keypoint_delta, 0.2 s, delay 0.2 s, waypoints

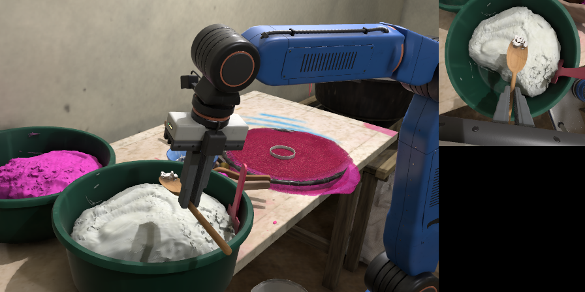R -24 448 741, -16 98 8, 91 12 41, 10. Camera 656, 3 42 91, 100 -7 0

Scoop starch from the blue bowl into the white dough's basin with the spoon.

R507505491510501500492499492
